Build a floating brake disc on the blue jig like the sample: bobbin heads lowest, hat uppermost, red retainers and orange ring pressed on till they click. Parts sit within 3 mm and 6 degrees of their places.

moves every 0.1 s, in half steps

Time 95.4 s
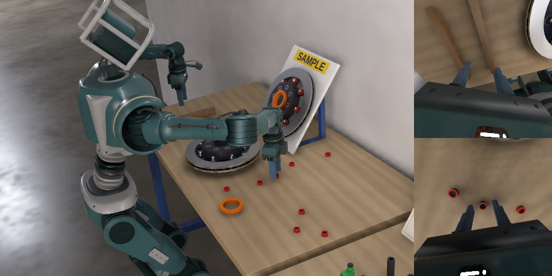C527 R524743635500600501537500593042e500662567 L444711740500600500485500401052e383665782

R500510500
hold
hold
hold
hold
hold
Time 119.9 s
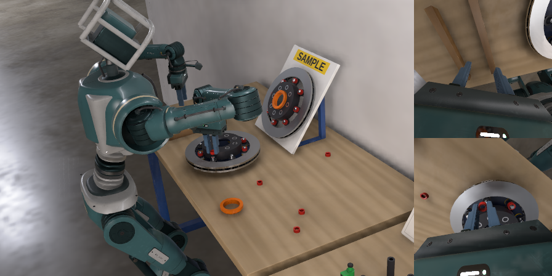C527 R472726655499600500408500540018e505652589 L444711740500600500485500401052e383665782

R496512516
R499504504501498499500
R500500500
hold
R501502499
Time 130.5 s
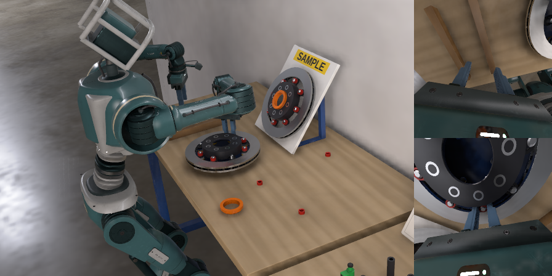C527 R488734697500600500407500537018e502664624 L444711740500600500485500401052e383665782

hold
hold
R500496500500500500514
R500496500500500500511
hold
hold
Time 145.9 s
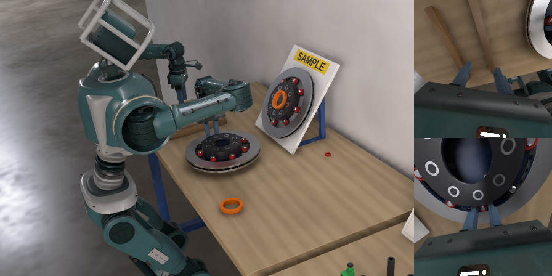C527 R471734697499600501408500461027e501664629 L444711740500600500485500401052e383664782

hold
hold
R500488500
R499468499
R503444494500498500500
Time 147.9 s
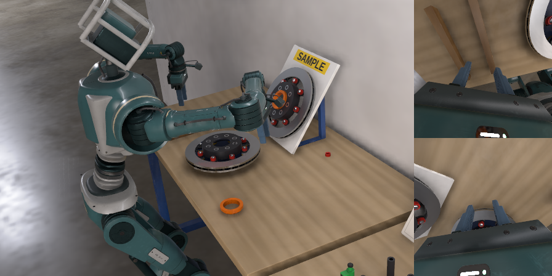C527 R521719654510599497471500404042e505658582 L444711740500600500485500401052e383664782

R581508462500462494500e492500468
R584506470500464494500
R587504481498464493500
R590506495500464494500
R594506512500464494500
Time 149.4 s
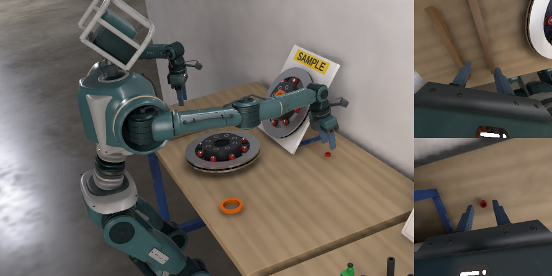C527 R575736662518598508540500408042e505672613 L444711740500600500485500401052e383664781

hold
hold
hold
R494518500501500499494
R490536499
R493544499
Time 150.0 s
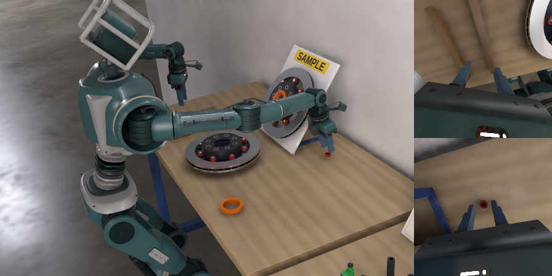C527 R574740662519598508539500408036e506673611 L444711740500600500485500401052e383664782

R499538499500500500476
R500526500
R500512500
hold
hold
R499482501
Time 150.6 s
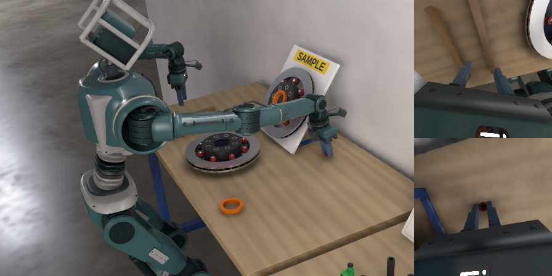C527 R574745661519598508540500408019e505676611 L444711740500600500485500401052e383664782

R497458500500500500490
R486428495500502500500
R469414489
R443430481499504501500
R419456475499504501500
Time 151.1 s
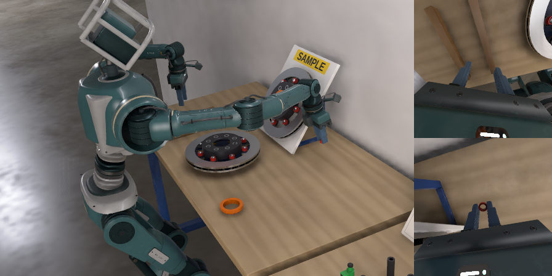C527 R568728660520598508538500408018e507666599 L444711740500600500485500401052e383664782

R400480471499506501500
R395492471500508503500e489476417
R392498479500510503500
R389498491500514503500
R388498504499516501500
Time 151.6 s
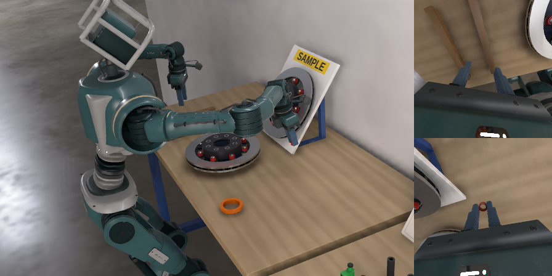C527 R540725654520598506530500405018e504661579 L444711740500600500485500401052e383664782

R390498516499520501500
R392498526499522501500
R395496535500524503500
R398496540501524501500
R399496544500526500500
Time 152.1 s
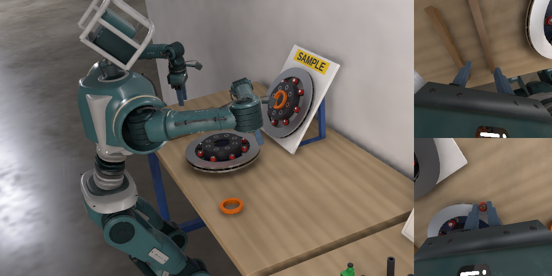C527 R512724661521598502511500401018e505659584 L444711740500600500485500401052e383664782

R399496547500526500500
R402496547500526500500e504488579
R400498546500526503500
R400496549501528501500
R400496549500528500500
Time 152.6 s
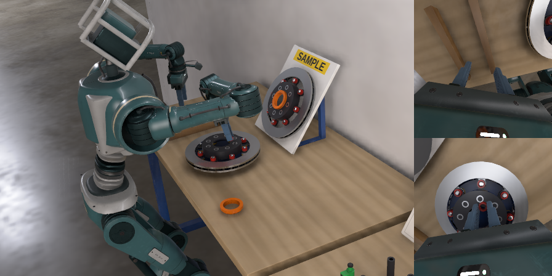C527 R486722673520598497486500401018e506657606 L444711740500600500485500401052e383664782

R400498549500526500500
R402502547501526501500
R407508544501526501500
R430518532500520500500
R458526521500512500500
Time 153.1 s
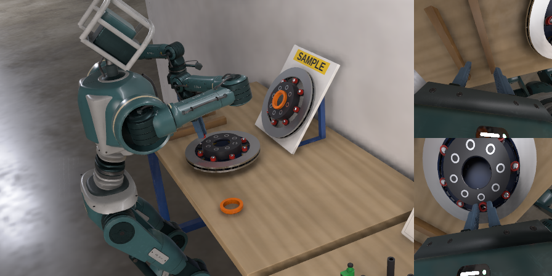C527 R462724684519598493465500406018e500659631 L444711740500600500485500401052e383664782

R482520510
hold
hold
hold
R501510499
R501520499
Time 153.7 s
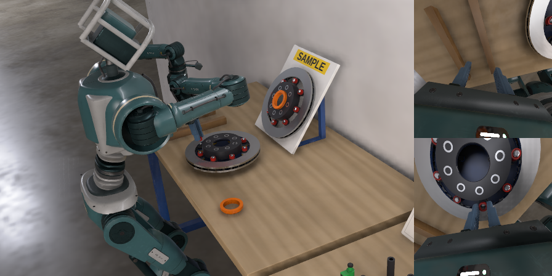C527 R459727685519598493463500407018e499661633 L444711740500600500485500401052e383664782

R500526500
R500524500
R500524500
R501524499
R501516499
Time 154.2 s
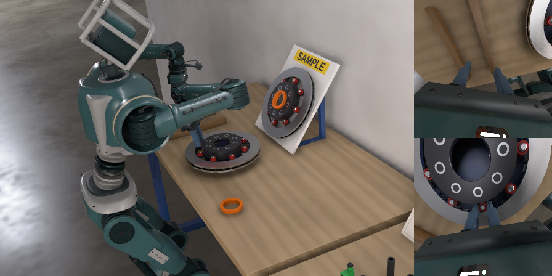C527 R459733685518598493463500407018e498664634 L444711740500600500485500401052e383664782

hold
hold
R501502499
R501498499
R501496499
R501496499500500500500
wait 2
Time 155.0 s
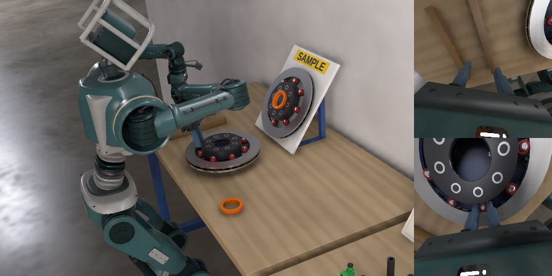C527 R459733685518598493463500407018e499664633 L444711740500600500485500401052e383664782

R501496499500500500515
R501496499500500500511
hold
hold
R499488499
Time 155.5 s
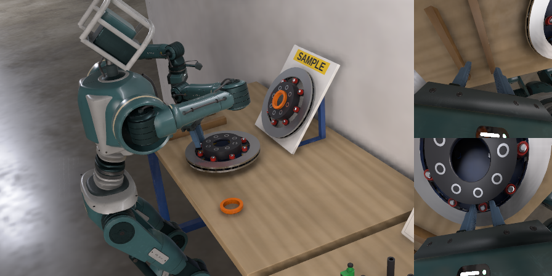C527 R460732685518598493463500407029e499664633 L444711740500600500485500401052e383664781

R499468499
R505452480501502501540
R517446447501506504540
R527460417503510508540
R532486403504512510540
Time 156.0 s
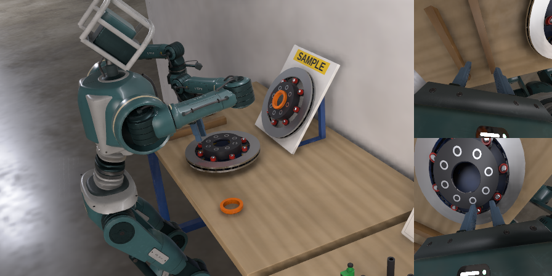C527 R463722675515599494459501409029e503658621 L444711740500600500485500401052e383664782

R533504396504514510540
R533510393503514508540
R533510393503512508540
R535512395503512508540
R535512395503512508539e469508345
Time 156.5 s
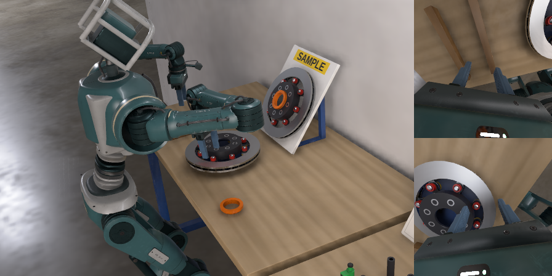C527 R472724648507600497449501414070e505662584 L444711740500600500485500401052e383664782

R533510396503512508500e450506347
R535508395504510507500e429508346
R538510395503508506500
R538512395501506504500
R536512393500504503500
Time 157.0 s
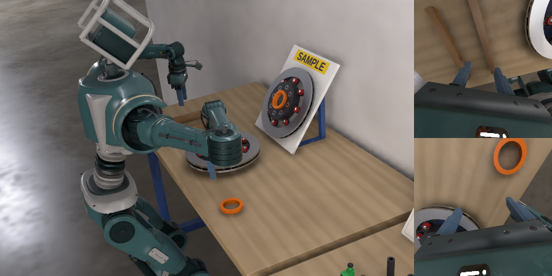C527 R482726620501600500442501419100e486664545 L444711740500600500485500401052e383664782

R533514393
R532518398500502500500
R528524413
R520530442
R511528472
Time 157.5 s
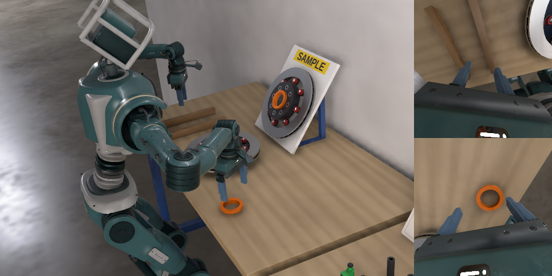C527 R489732597500600501441501419100e460666527 L444711740500600500485500401052e383664782

R505514489
hold
hold
hold
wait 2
R500500503
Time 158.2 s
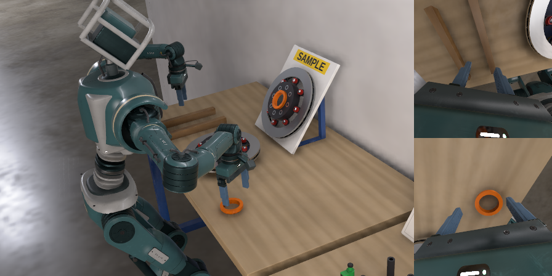C527 R490734595500600500441500419100e460666527 L444711740500600500485500401052e383664782

hold
hold
hold
R490506499500500500494
R482514496
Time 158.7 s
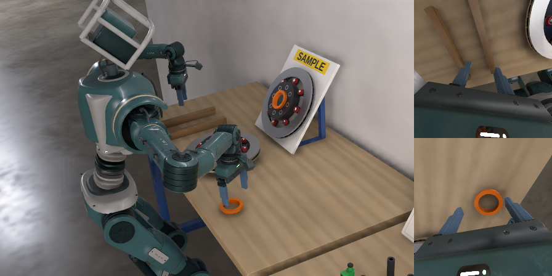C527 R489734595500600500441501419094e460666527 L444711740500600500485500401052e383664782

R477526495
R480534495e491506497
R487534496e500506500
R496528499499500501472e506504503
R500516500e504502504
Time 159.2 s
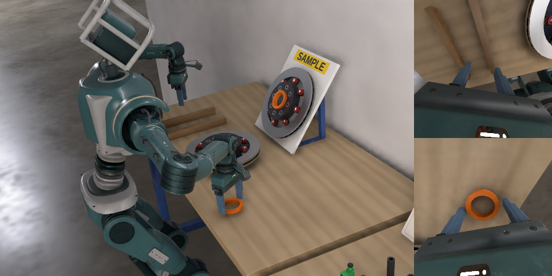C527 R485742594500600500441500419080e459667526 L444711740500600500485500401052e383664782

R500508500500500500500
hold
hold
hold
R499480504
R500460514500500500490
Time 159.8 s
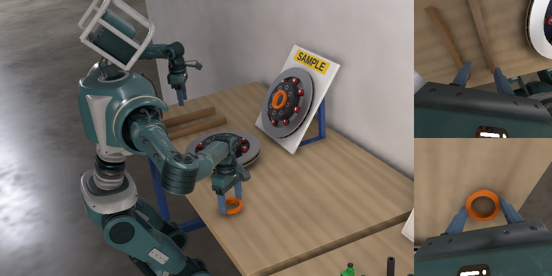C527 R485741595500600500441500419073e459668526 L444711740500600500485500401052e383664782

R498452545
R496456579
R495464601e614494569
R495472606e619488587
R494476608e607484600
